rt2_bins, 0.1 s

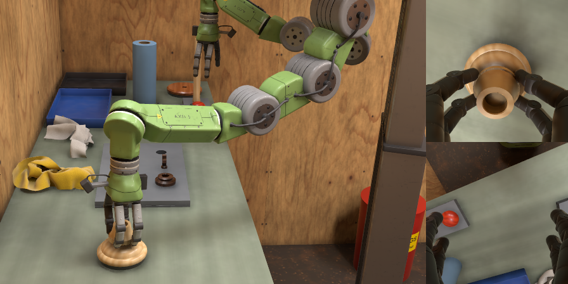R 504 -225 217, 0 0 -100, 0 100 0, 126, tips 18 -74 147, 18 74 147, -18 74 147, -18 -74 147. L 476 588 57, 3 7 -100, 61 -79 -4, 42, tips 18 28 146, 18 -30 147, -18 -30 146, -18 29 146. Base. Camera 47 1624 735, 21 -90 -38, -97 -24 4

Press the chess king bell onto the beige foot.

0 128 128 128 128 128 128 0 128 128 128 128 128 128 128 128 128 128 128 128 129 128 128 128 128 128 200 128 128 128 128 128 128 128 128 128 128 128 128 128 128 128
